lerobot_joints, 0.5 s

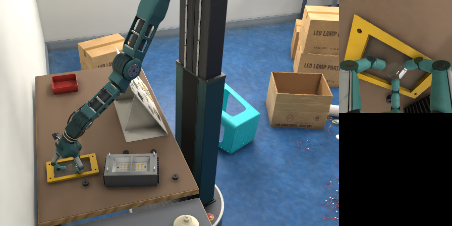R joints -7 26 37 -32 -30 -132, 538 24 3, -1 0 -100, -95 31 1, 46, tips 0 -33 136, 26 15 136, -27 15 136. Torso joints 844. Base. Camera 867 1204 1117, -46 -67 -58, -83 56 0
{"j1.pos": -6.6, "j2.pos": 25.7, "j3.pos": 36.8, "j4.pos": -32.5, "j5.pos": -29.7, "j6.pos": -131.6, "grip.pos": 31, "thumb_x.pos": 0.0, "thumb_y.pos": -32.6, "thumb_z.pos": 136.4, "index_x.pos": 26.0, "index_y.pos": 15.0, "index_z.pos": 136.2, "middle_x.pos": -26.8, "middle_y.pos": 15.5, "middle_z.pos": 136.4, "t1.pos": 844.2, "forward.pos": 0.0, "left.pos": 0.0, "turn_left.pos": 0.0}

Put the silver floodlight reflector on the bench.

{"j1.pos": -8.5, "j2.pos": 17.9, "j3.pos": 62.3, "j4.pos": -23.7, "j5.pos": -46.4, "j6.pos": -141.6, "grip.pos": 32, "thumb_x.pos": 0.0, "thumb_y.pos": -33.0, "thumb_z.pos": 136.4, "index_x.pos": 26.6, "index_y.pos": 15.2, "index_z.pos": 136.3, "middle_x.pos": -27.1, "middle_y.pos": 16.2, "middle_z.pos": 136.5, "t1.pos": 844.3, "forward.pos": -0.1, "left.pos": 0.0, "turn_left.pos": 0.0}
